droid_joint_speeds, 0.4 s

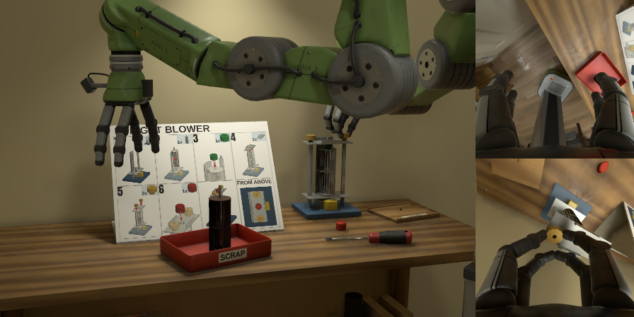R joints 32 26 29 65 124 148 2, 556 -470 1080, 14 -1 -99, 3 100 0, 20, tips 19 -17 145, 18 18 146, -18 5 141, -18 -5 142. L joints 11 -8 90 32 117 152 -138, 516 279 1116, 0 0 -100, 45 -89 0, 126, tips 18 74 147, 18 -74 147, -18 -74 147, -18 74 147. Torso joints 842. Base. Camera -372 916 1298, 68 -71 -18, -72 -69 0

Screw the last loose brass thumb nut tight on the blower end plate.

[-0.08, 0.11, -0.29, 0.23, -0.40, 0.08, 1.95, 0.96, 0.000, 0.000, 0.000, 0.000, 0.000, 0.000, 0.000, 0.000, 0.000, 0.000, 0.000, 0.000, 0.00, 0.00, 0.00, 0.00, 0.00, 0.00, 0.00, 0.00, 0.000, 0.000, 0.000, 0.000, 0.000, 0.000, 0.000, 0.000, 0.000, 0.000, 0.000, 0.000, 0.000, 0.000, 0.000, 0.000]
